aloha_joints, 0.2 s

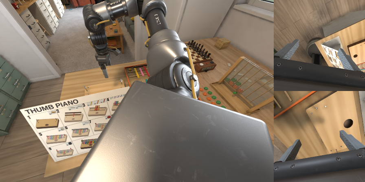R joints 126 59 -134 107 -73 13 108, 460 -466 954, 0 0 -100, -43 90 0, 110. L joints 127 -10 -140 44 -84 65 130, 624 108 1169, 0 0 -100, 0 -100 0, 110. Torso joints 705. Head -66 52. Camera 81 -68 1394, 25 -56 -79, -91 -41 0
[2.220, -0.176, -2.452, 0.770, -1.460, 1.128, 2.268, 1.00, 2.192, 1.032, -2.337, 1.873, -1.277, 0.231, 1.877, 1.00, 0.705, -1.153, 0.906]

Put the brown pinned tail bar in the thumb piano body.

[2.220, -0.176, -2.451, 0.770, -1.461, 1.128, 2.268, 1.00, 2.202, 1.100, -2.362, 1.870, -1.289, 0.201, 1.757, 1.00, 0.705, -1.151, 0.906]
